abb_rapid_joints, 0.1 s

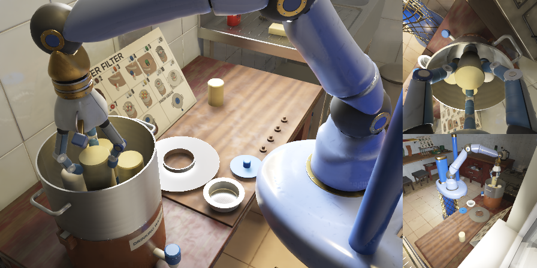R joints -69 33 -22 75 11 76 20, 366 421 329, 0 -3 -100, 89 45 -1, 52, tips 0 -35 146, 29 16 146, -29 16 146. Torso joints 585. Base. Camera -148 672 805, 54 -57 -62, -73 -68 -1
MoveAbsJ [-68.7,32.6,-22.4,74.9,11.0,75.9,19.9], vmax, fine, tool0;
g_MoveTo 52.0;
Set_thumb [0.0,-34.7,146.2];
Set_index [29.4,16.1,146.4];
Set_middle [-29.3,16.5,146.1];
Set_torso [585.1];
Set_base [0.0,0.0,0.0];

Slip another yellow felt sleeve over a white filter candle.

MoveAbsJ [-68.7,32.9,-22.2,76.1,11.1,74.4,19.9], vmax, fine, tool0;
g_MoveTo 37.0;
Set_thumb [0.0,-26.4,143.6];
Set_index [18.6,9.7,142.9];
Set_middle [-18.8,11.6,143.2];
Set_base [0.0,0.1,0.0];
